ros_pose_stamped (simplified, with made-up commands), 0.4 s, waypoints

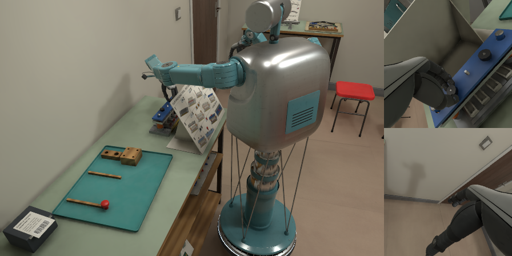R 516 -181 242, 0 0 -100, 100 0 0, 96, tips 15 -12 123, 21 106 124, 4 106 125. L 507 278 121, 0 -1 -100, 87 50 -1, 18, tips 15 -30 124, 24 -64 125, 6 -62 125. Base. Camera -795 865 898, 72 -40 -57, -50 -86 -3
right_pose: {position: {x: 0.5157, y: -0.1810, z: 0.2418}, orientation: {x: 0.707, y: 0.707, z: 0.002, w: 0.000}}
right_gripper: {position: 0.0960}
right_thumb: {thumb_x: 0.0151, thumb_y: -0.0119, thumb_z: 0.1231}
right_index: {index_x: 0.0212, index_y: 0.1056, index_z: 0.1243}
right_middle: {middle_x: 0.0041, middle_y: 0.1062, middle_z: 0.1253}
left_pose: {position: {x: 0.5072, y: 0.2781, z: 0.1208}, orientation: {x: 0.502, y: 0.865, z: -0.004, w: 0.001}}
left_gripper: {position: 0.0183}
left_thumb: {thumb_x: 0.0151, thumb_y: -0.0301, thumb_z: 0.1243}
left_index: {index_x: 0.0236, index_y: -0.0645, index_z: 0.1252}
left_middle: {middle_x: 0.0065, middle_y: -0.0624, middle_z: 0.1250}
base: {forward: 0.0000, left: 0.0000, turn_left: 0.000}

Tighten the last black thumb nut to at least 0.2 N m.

right_pose: {position: {x: 0.5147, y: -0.1800, z: 0.2414}, orientation: {x: 0.707, y: 0.707, z: 0.000, w: 0.000}}
left_pose: {position: {x: 0.5072, y: 0.2801, z: 0.1204}, orientation: {x: 0.341, y: 0.940, z: -0.001, w: 0.000}}
left_gripper: {position: 0.0224}
left_thumb: {thumb_x: 0.0147, thumb_y: -0.0278, thumb_z: 0.1244}
left_index: {index_x: 0.0240, index_y: -0.0668, index_z: 0.1249}
left_middle: {middle_x: 0.0065, middle_y: -0.0651, middle_z: 0.1248}
base: {forward: 0.0002, left: -0.0003, turn_left: 0.000}
